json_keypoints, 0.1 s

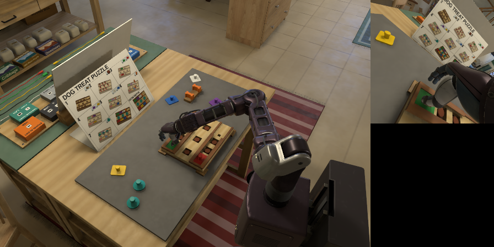R 461 -327 86, 6 0 -100, 94 -33 6, 37, tips 12 14 104, 20 63 106, 5 64 105, -9 35 51, -19 34 46. Base. Camera 115 467 1120, 22 -65 -73, -95 -32 0
{"arm": {"points": [453.2, -326.9, 205.4, 433.9, -317.2, 84.0, 487.4, -336.1, 87.3], "thumb": [12.4, 14.1, 104.4], "index": [20.3, 62.9, 105.8], "middle": [4.9, 64.0, 104.6], "ring": [-8.9, 34.7, 50.9], "little": [-18.8, 33.9, 46.3]}, "base": [0.0, 0.0, 0.000]}

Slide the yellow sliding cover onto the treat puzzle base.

{"arm": {"points": [492.6, -291.1, 207.7, 472.2, -282.3, 86.6, 524.0, -300.6, 89.1], "thumb": [12.4, 16.1, 104.4], "index": [20.4, 62.9, 105.9], "middle": [5.7, 63.5, 105.3], "ring": [-8.8, 35.7, 53.9], "little": [-17.9, 33.0, 48.0]}, "base": [0.0, -0.1, 0.000]}
